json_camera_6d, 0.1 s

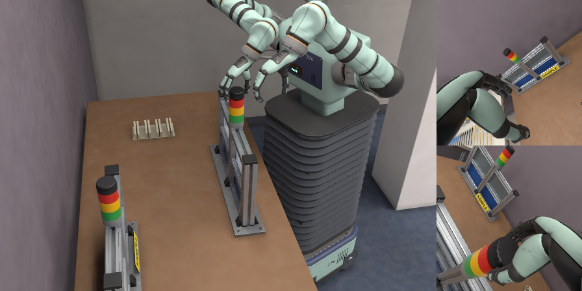R 58 -165 1546, 0 81 58, -88 27 -39, 55, tips 13 6 105, 18 74 105, 3 73 105. L 133 -130 1234, 3 84 54, 89 -27 38, 59, tips 10 -4 104, 18 -76 105, 4 -75 105. Base. Camera 1142, 0 -81 -58
{"right": {"position": [0.058, -0.165, 1.546], "rotation": [0.473, 0.515, -0.715, -0.881, 0.272, -0.386], "gripper": 0.055, "thumb": [0.013, 0.006, 0.105], "index": [0.018, 0.074, 0.105], "middle": [0.003, 0.073, 0.105]}, "left": {"position": [0.133, -0.130, 1.234], "rotation": [-0.462, -0.465, 0.755, 0.886, -0.267, 0.378], "gripper": 0.059, "thumb": [0.010, -0.004, 0.104], "index": [0.018, -0.076, 0.105], "middle": [0.004, -0.075, 0.105]}, "base": [0.000, 0.000, 0.000]}

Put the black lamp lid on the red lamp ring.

{"right": {"position": [0.058, -0.166, 1.547], "rotation": [0.796, 0.356, -0.490, -0.606, 0.460, -0.649], "gripper": 0.059, "thumb": [0.013, 0.004, 0.105], "index": [0.017, 0.074, 0.105], "middle": [0.003, 0.074, 0.105]}, "left": {"position": [0.133, -0.130, 1.234], "rotation": [-0.463, -0.464, 0.755, 0.886, -0.268, 0.378], "gripper": 0.059, "thumb": [0.010, -0.003, 0.104], "index": [0.018, -0.075, 0.106], "middle": [0.004, -0.075, 0.105]}, "base": [0.000, 0.000, 0.000]}
